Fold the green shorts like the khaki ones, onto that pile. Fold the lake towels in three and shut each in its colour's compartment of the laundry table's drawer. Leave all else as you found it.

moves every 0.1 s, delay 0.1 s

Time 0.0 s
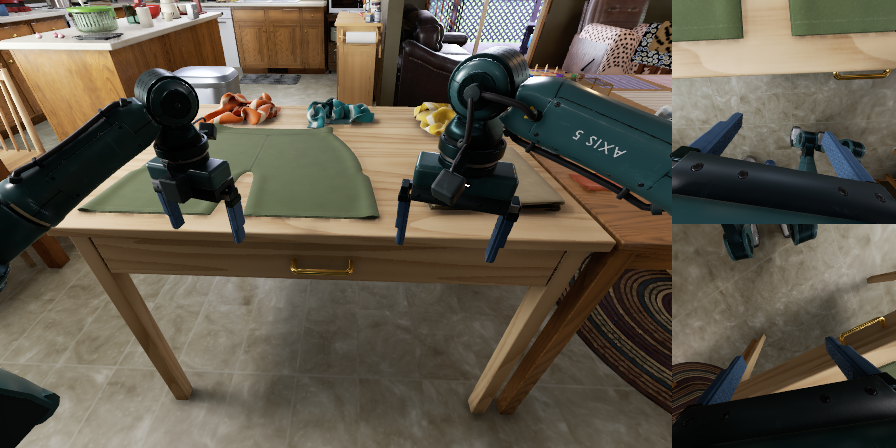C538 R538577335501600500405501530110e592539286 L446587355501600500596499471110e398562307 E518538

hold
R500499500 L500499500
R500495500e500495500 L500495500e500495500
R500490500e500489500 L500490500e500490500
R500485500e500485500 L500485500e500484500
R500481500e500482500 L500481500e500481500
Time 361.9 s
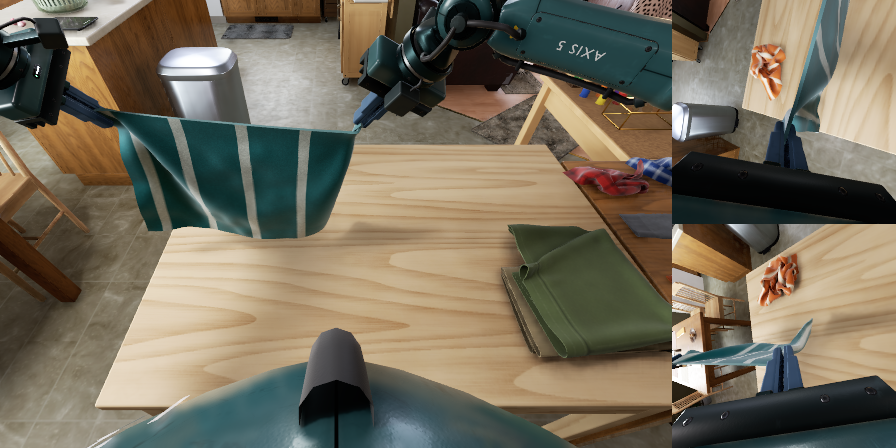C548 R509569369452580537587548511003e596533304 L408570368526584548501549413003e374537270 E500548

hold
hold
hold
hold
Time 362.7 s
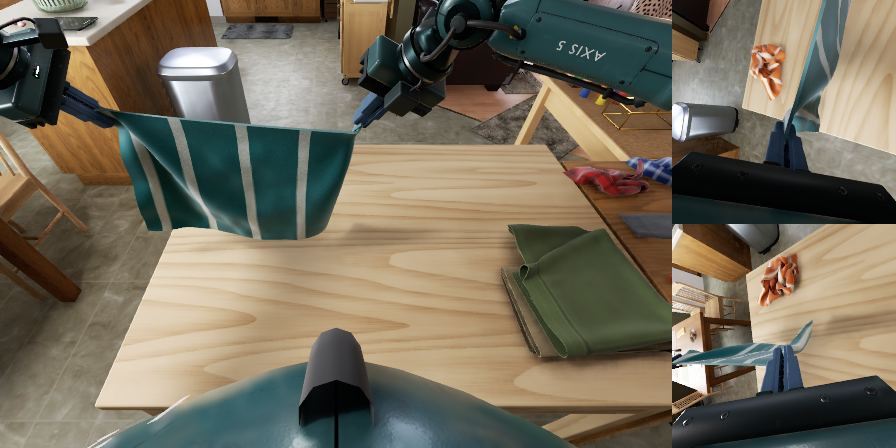C548 R509569369452580537587548511003e596533304 L408570368526584548501549413003e374537270 E500548

hold
hold
hold
hold
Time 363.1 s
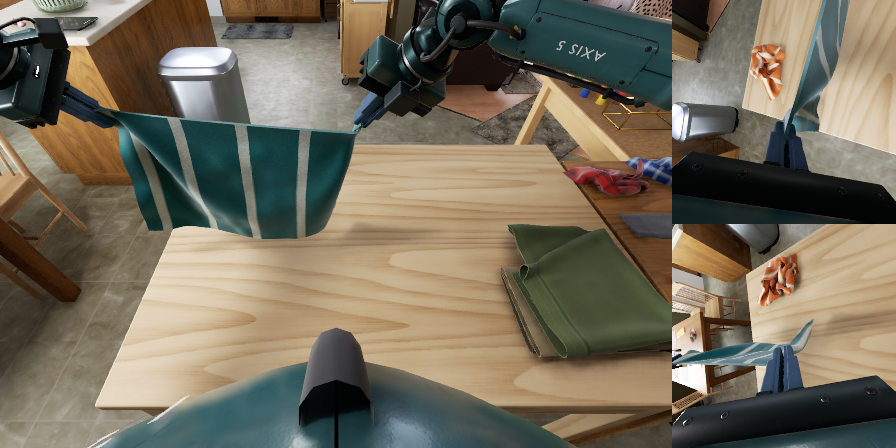C548 R509569369452580537587548511003e596533304 L408570368526584548501549413003e374537270 E500548

hold
hold
hold
hold
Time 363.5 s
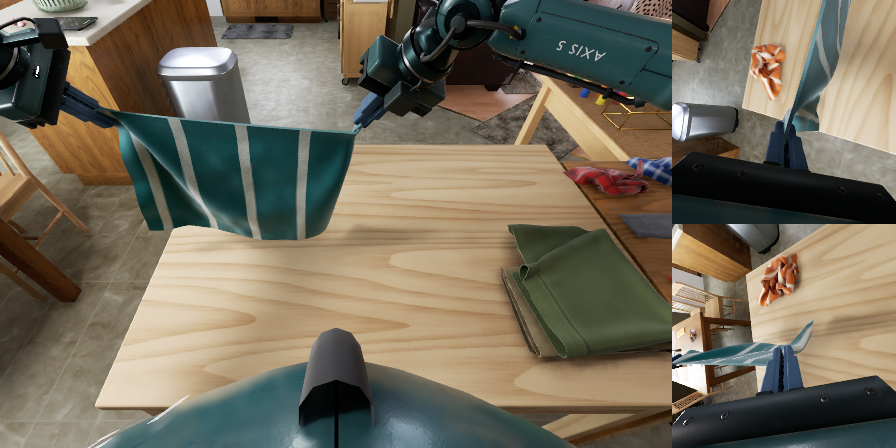C548 R509569369452580537587548511003e596533304 L408570368526584548501549413003e374537270 E500548

hold
hold
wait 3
R501500500498502501500 L500501500
R501501499497504502500 L500502500
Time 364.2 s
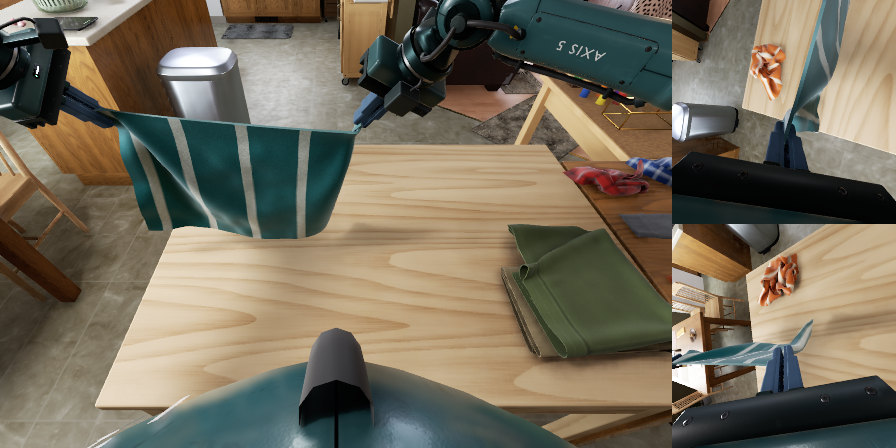C548 R509569369452580537587548510003e596533304 L408570368526584548501549413003e374537270 E500548

R500503499495507503500 L500503499e500497499
R500505499493509505500 L499504498500500500500
R500506498491511506500 L499505498
R501506498490512507500 L499506498499500500500
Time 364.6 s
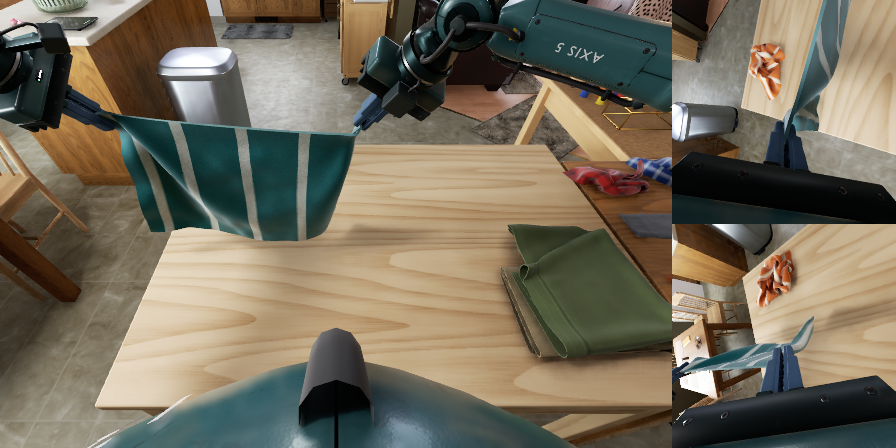C548 R509571368451580535585552499003e596533304 L408571367526584548501549413003e374537269 E500548

R500506498489513507500 L499506498
R500506498489513507500 L500506498
R500506498490513507500 L500507497
R500506498490513507500 L500507497499500500500
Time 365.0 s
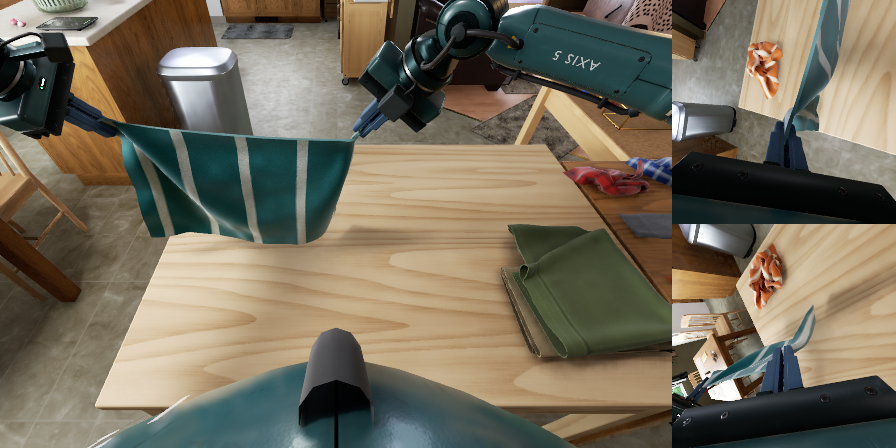C548 R509573367450580532577558475003e596535304 L408574366526584547501548412003e373537269 E500548

R500506498490513507500 L500506498
R500506498489513508500 L500506498
R500506498489512508500 L500506498500500501500
R500506498490513507500 L499506498
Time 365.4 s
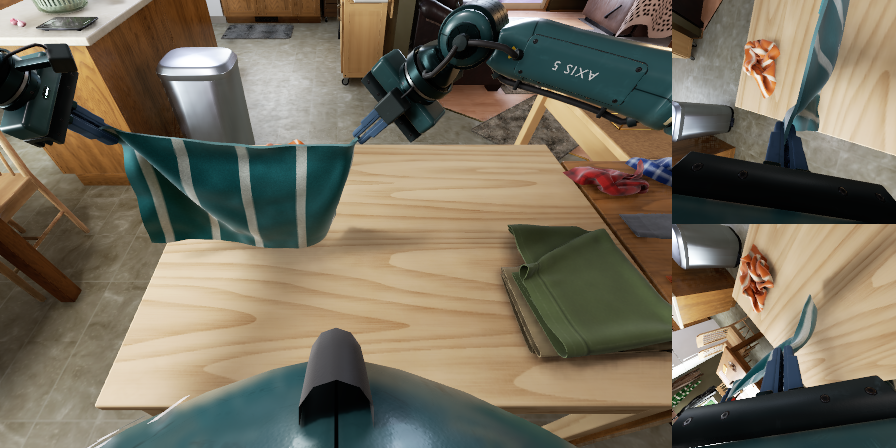C548 R509576367447579530563560452003e597537303 L408577365526585546501547412003e373538268 E500548

R500506498490513507500 L499506498499500500500
R500506498490512507500 L499506497
R501505498491511506500 L500505497
R501504498492510506500 L500505498
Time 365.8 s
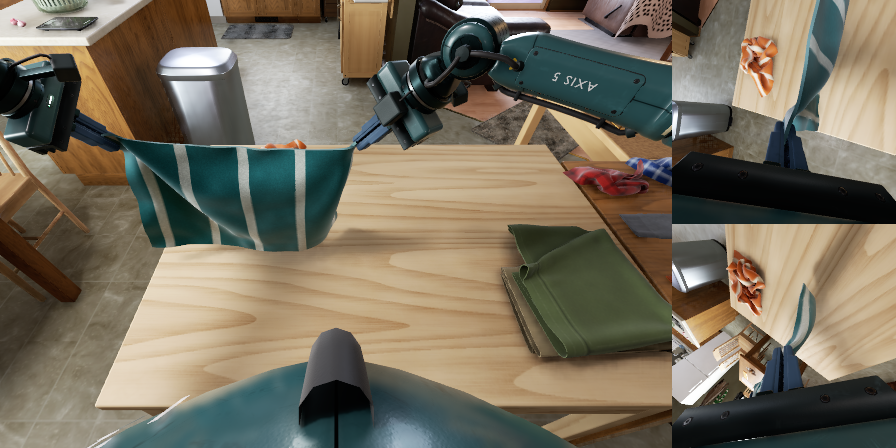C548 R509579366444578528544557431003e598540303 L408580364526586545501546411003e373539267 E500548

R500504499494508505500 L500503499
R500503500496506503500 L500502499500500500500
hold
R500500499499501500500
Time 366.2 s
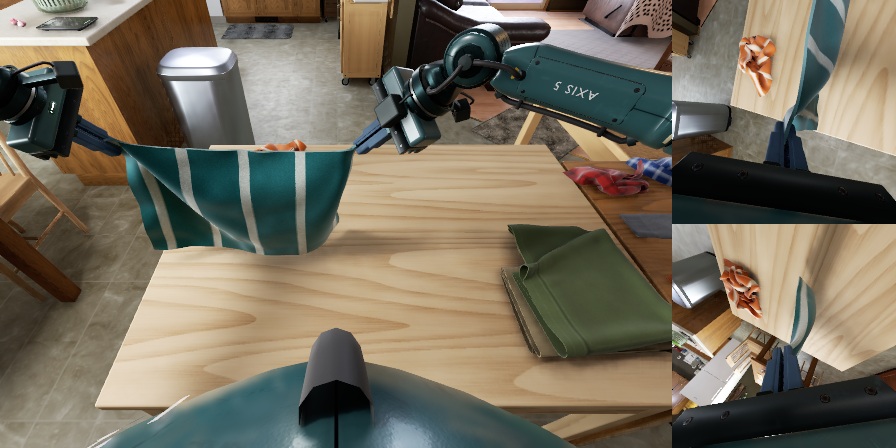C548 R509580365442577528534553422003e599541302 L408581364526586545501546411003e372539267 E500548

hold
hold
hold
hold
hold
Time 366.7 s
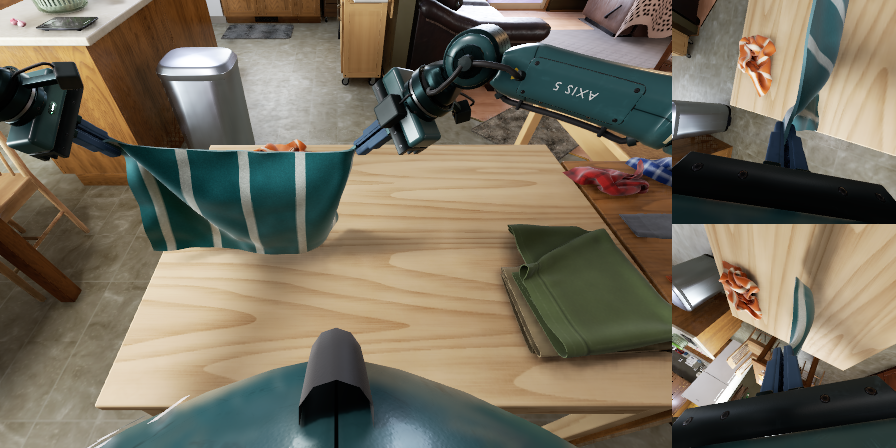C548 R509581365442577527533553422003e599541302 L408581364526586545502546411003e372539267 E500548

hold
hold
hold
R500504498 L500504498
R500508494 L500508495
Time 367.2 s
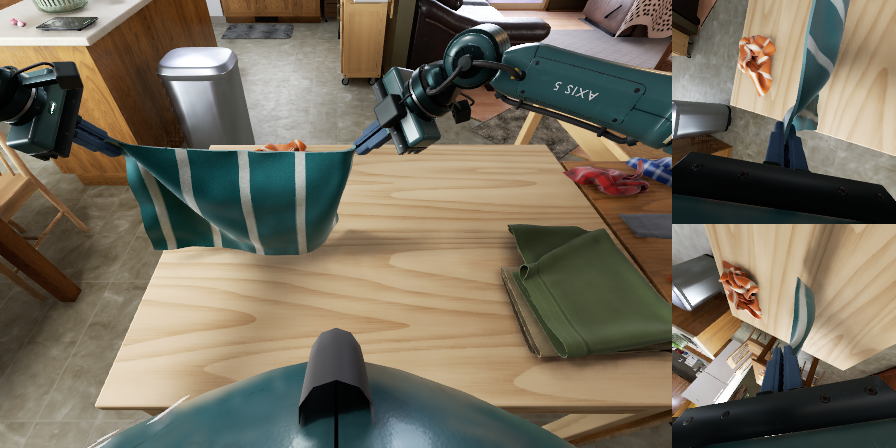C548 R509581365442577527533553422003e599541302 L408582363526586545502546411003e372539266 E500548

R499514489500500501500 L500513491
R499518485 L500517488
R500522483 L500521484
R500523481 L500523481500501500500
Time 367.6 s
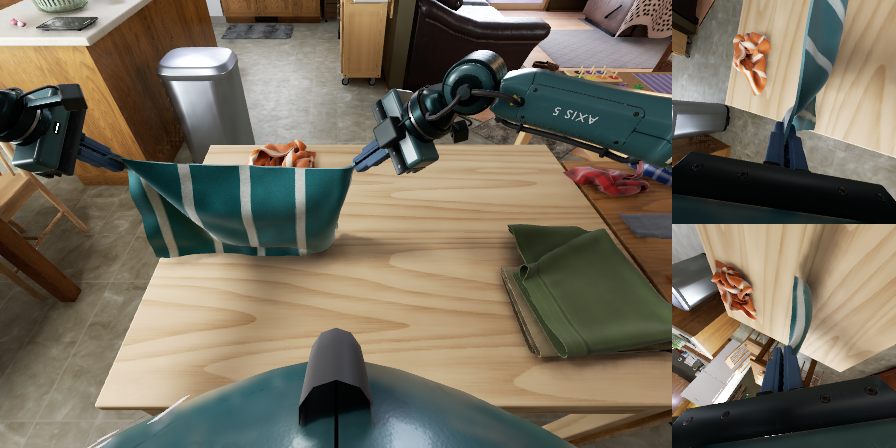C548 R509587360442577528533553422003e601543301 L408587359525586545502546411003e371540263 E500548

R500525479500499500500 L500524480
R500524478501499499500e507505494 L500524479
R500524478501499499500 L500523477
R500523477501498499500 L500522476
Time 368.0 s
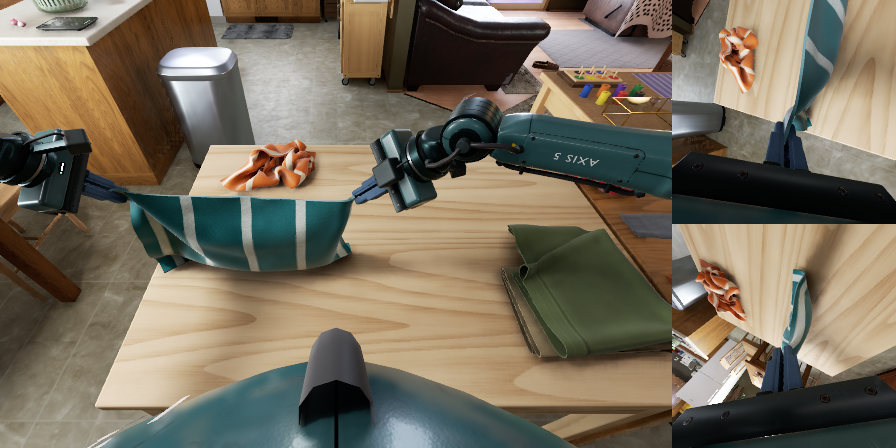C548 R509598351442577528534554423003e604547298 L408598351526586545501546411003e369542256 E500548

R500523475501498498500 L500523476
R500523475 L501523476
R500523476501499499500 L501522475
R500522475501499499500 L500522475
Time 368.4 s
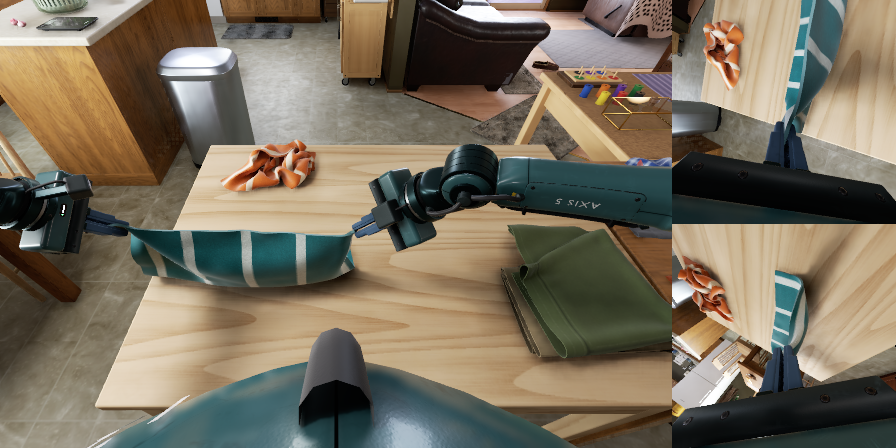C548 R509608341443578528537554425003e607551295 L408608340526586545501546411003e367542248 E500548

R501521475501499498500 L500522475
R501521476501498498500e503509495 L500522475
R500522478501498498500e502511495 L500522476
R500522478502497498500e502512494 L499522477499500500500
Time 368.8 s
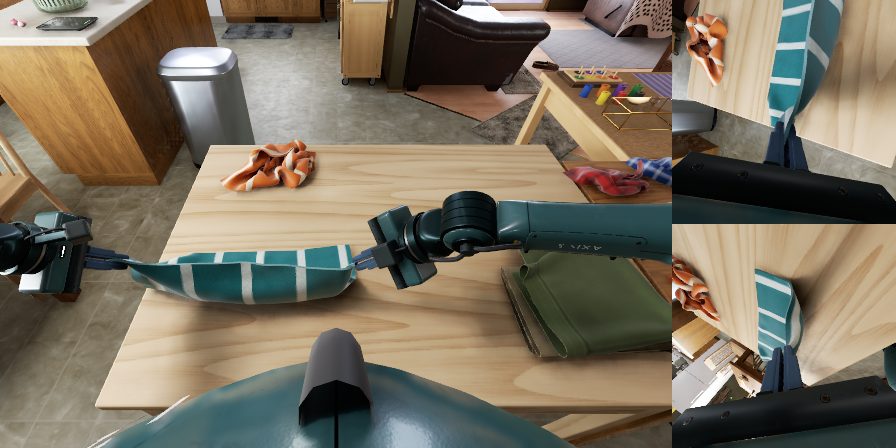C548 R509617330444578528541555427003e609555292 L408617329526586545501546411003e366541241 E500548

R500522478503493496500e501510496 L499522477
R501522477505489494500e498509498 L500523477499500500500
R500522477506488493500e498508499 L500523478
R500522478506488493500 L500521478499500500500
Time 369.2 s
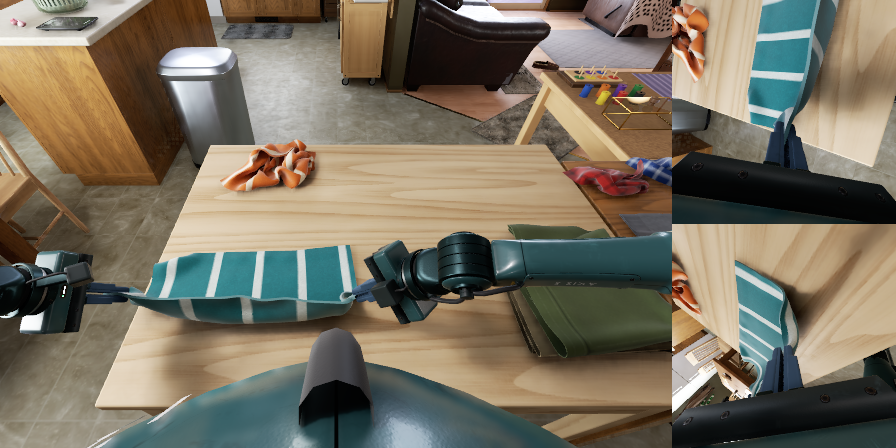C548 R510626321446580526552556436003e609560291 L408627320526586544501545411003e366540237 E500548

R500522478506487493500 L500521478
R500521479506487493500 L500521479498500500500
R500521479506487493500 L500522479
R500520479506487493500e494508502 L501522479
